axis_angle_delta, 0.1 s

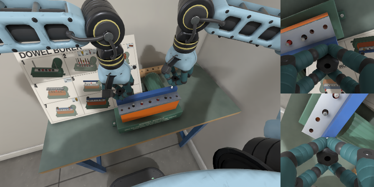R 381 -231 987, 6 -8 -99, 84 54 0, 0, tips 19 -6 130, 19 6 130, -19 7 130, -19 -4 130. L 383 -31 981, 7 -3 -100, 35 94 0, 0, tips 19 7 129, 19 -6 129, -19 -7 130, -19 7 129. Base. Head -17 52. Camera 126 -22 1295, 59 -18 -79, -29 -96 0

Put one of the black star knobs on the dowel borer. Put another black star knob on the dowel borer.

right position: 0.0 0.3 -0.4; rotation: 0.22 -0.04 0.97 2.0; thumb: 0.0 0.8 -0.3; index: 0.0 -1.5 -0.7; middle: 0.0 -1.3 -0.6; ring: 0.0 1.4 -0.7
left position: 0.0 0.0 -0.1; rotation: -0.71 -0.60 -0.38 0.2; thumb: -0.1 -0.2 -0.1; index: 0.0 0.3 -0.2; middle: 0.1 0.4 -0.2; ring: 0.1 -0.2 -0.1
base: 0.0 0.0 0.0
head: 0.1 0.0
